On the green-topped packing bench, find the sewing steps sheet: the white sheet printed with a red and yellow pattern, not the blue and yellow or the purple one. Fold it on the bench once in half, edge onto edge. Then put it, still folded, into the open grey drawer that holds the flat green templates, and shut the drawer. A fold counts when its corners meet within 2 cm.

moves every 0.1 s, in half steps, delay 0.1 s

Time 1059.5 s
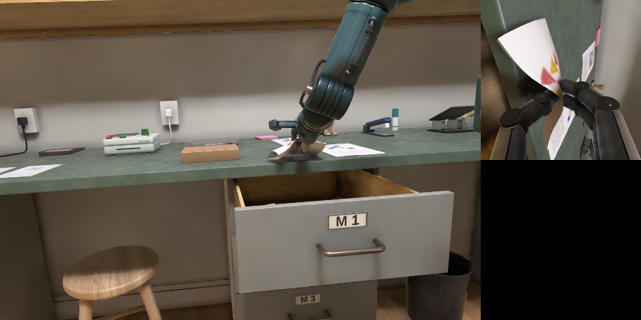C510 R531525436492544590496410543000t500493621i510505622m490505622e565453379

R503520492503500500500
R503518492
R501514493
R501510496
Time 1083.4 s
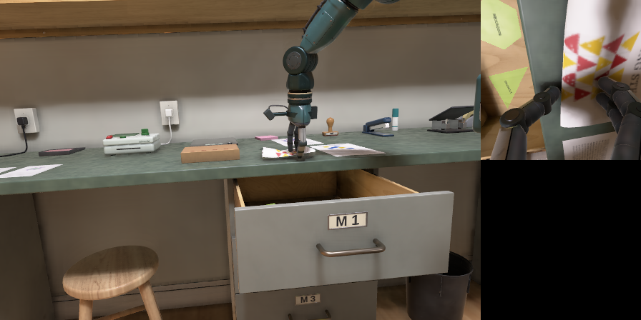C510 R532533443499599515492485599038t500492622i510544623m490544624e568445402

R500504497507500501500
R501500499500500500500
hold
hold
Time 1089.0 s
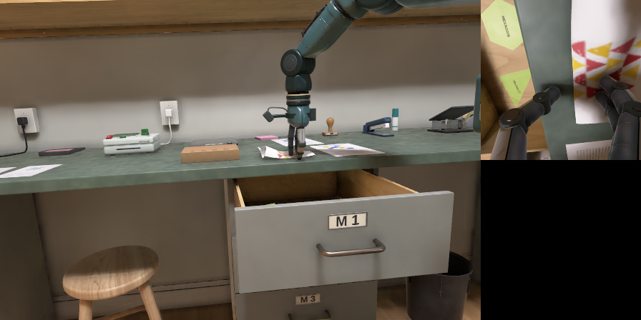C510 R532535444499600504495496600037t500492622i510544626m490542626e568450405

Ri500492498m500489498
Ri500492498m500491498
hold
Ri500497499
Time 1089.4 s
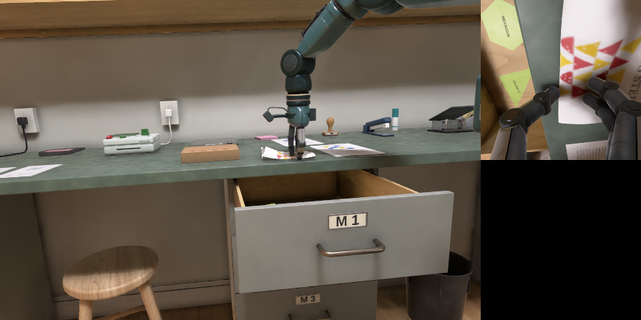C510 R532535443500600504495496600023t500492622i510532624m490528624e567450405

hold
hold
hold
R501502499503500492500
R500502497506500483500
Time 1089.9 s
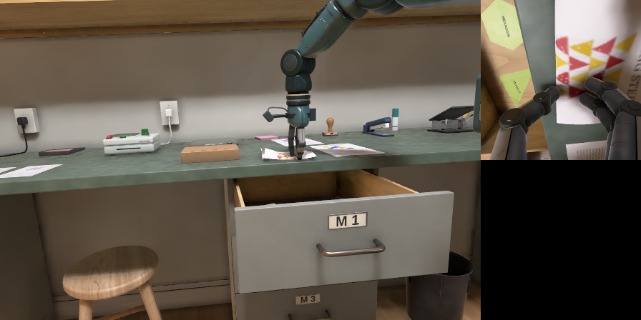C510 R532535444500600504495496600022t500492622i510531623m490526623e568450405

R499502496507498479500
R500502497507498479500
R501502499509500480500t500500501
R501502499509500480500
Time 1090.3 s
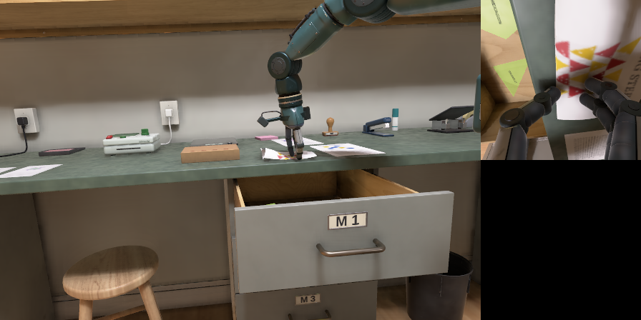C510 R532535443516598509493492599022t500493622i510531623m490526623e562455403

Rt500499501
hold
Rt500497501
hold
Rt500496501m500510500
Rm500522500
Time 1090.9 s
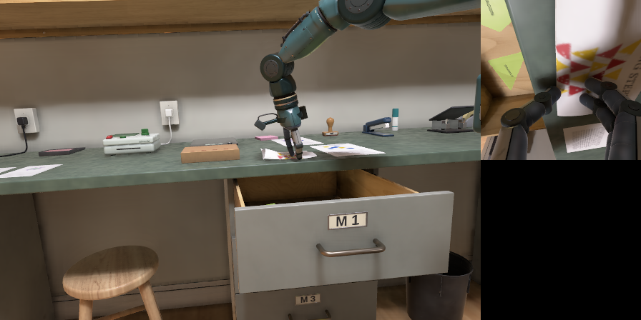C510 R532534443522597512493490599022t500493622i510531623m490526623e559458401

Rt500496501
Rt500496501m500517499
hold
hold
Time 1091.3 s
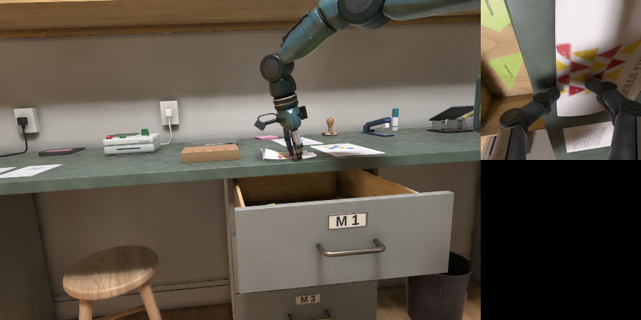C510 R532534444522597512493490599033t500492622i510531623m490547624e559458401

hold
Rt500498502
hold
Rt500499502
R503504497t500499501
Rt500499501
Rt500499500
hold
R504504499499500510500t500498499
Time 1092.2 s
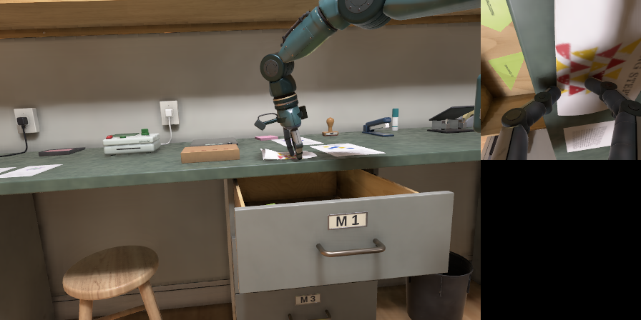C510 R532534443523597512492490599034t500493623i510531623m490551623e559458401

R506504500496500521500t500497499
R507502499496500527500
R507502499497500525500
R504502499497500525500t500498502
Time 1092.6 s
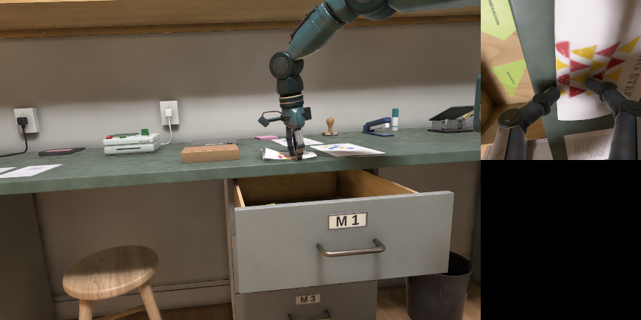C510 R532535443510599510494491599035t500492621i510531623m490551623e564452403

R503502497494500525500t500500502
R506502497494500525500t500501503
R504502499496500527500t500501503
R506504500496500527500t500501503
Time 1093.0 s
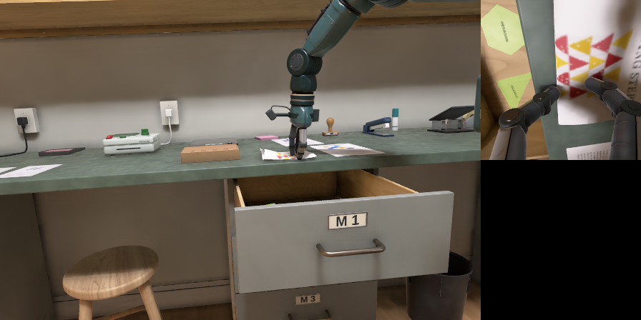C510 R532535443491599506495493600034t500492622i510531623m490551623e571447405

R506506500496500524500t500500501
R503506500497500514500t500498500
Rt500496497
Rt500495496
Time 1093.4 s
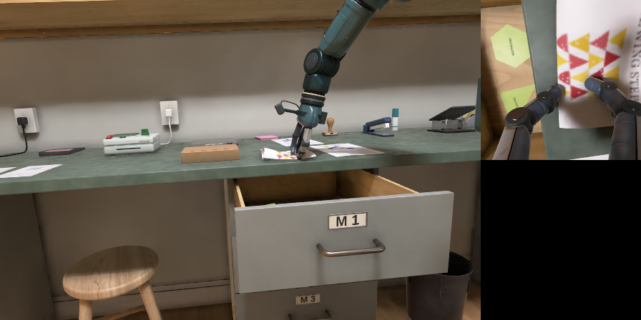C510 R533534443475597504497495600033t500494624i510531623m490551623e577445407

Rt500495495
Rt500495497
R503500497t500499501
Rt500502503
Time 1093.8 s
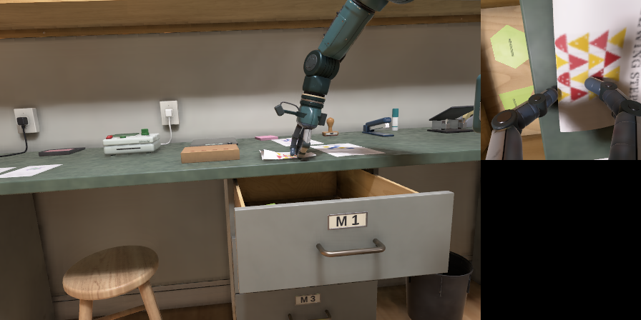C510 R532535443475597504496495600038t500489619i510531623m490551623e577445407

Rt500504503
Ri500504500
Rt500505502i500518500
Rt500505502
